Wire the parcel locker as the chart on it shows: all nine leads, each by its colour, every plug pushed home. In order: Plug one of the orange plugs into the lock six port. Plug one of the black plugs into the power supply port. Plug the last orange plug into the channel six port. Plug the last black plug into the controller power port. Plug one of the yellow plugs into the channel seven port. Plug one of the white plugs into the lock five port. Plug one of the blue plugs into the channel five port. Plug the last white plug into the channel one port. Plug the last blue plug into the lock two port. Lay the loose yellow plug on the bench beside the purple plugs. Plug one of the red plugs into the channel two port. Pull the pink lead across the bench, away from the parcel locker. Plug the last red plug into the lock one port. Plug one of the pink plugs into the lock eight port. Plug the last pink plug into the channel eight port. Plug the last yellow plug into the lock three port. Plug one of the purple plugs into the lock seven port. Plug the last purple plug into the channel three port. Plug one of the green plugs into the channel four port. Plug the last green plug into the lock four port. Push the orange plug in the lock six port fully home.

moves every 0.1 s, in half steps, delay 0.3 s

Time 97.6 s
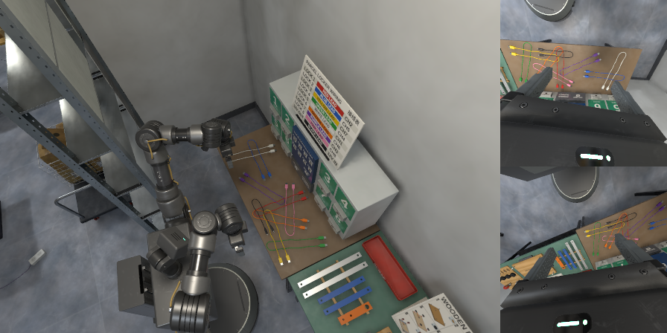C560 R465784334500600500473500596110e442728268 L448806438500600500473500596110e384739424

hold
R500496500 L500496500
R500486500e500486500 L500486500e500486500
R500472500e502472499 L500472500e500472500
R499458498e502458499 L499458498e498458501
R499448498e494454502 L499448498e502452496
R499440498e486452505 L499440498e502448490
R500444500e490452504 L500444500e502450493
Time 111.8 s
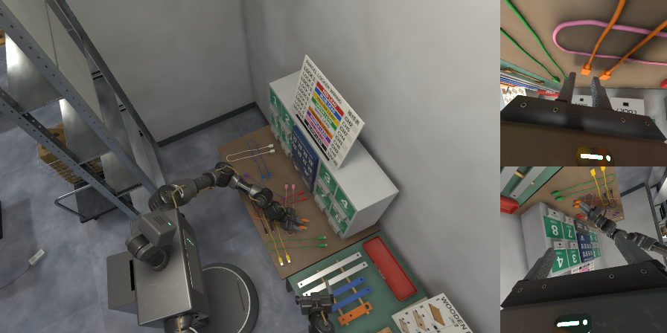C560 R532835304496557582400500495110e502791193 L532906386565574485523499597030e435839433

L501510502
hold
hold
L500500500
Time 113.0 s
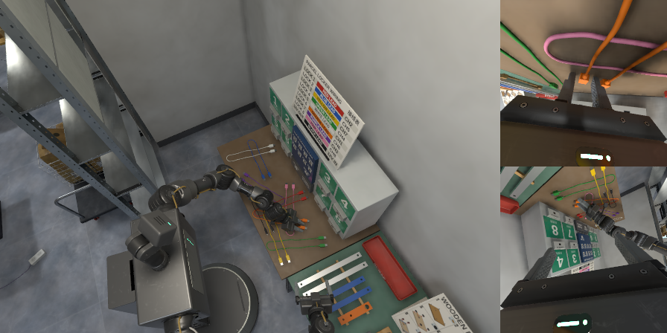C560 R532835304496557582400500495110e502791193 L533911386565574485523500597026e436841430

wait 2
L500492500
L500482500
L500468503
L500456506
L495444512500498500500e498472528
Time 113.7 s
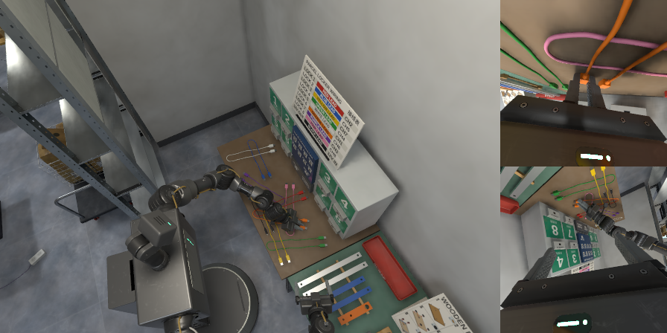C560 R532835304496557582400500495110e502791193 L533911386565574485523500597015e436841430

L487440522500496500500
L476444537500492500500
L467452553500488500500
L459458562498486501500
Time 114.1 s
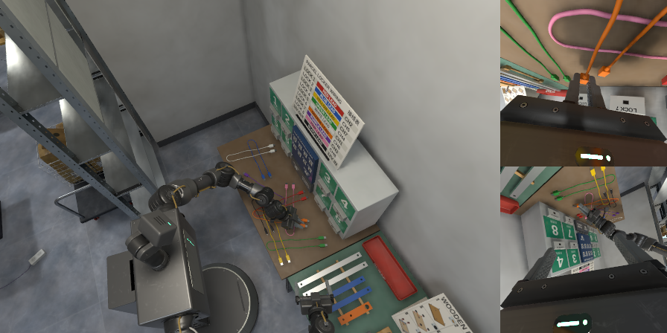C560 R532835304496557582400500495110e502791193 L533903387566574485522499597015e436838434

L457462567498486501500
L457462569500486500500
L458462571500484500500e454464545
L456462571500484500500
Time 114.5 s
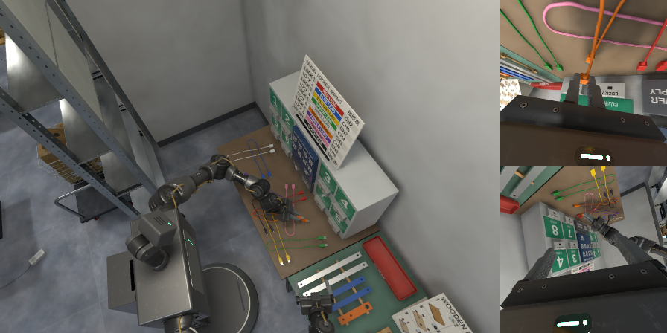C560 R533835304496557582400500495110e502791193 L527893396566574490516500599015e430833442

L457464569500484500500
L456466571500484500500
L460468572500484500500
L464478574500486500500
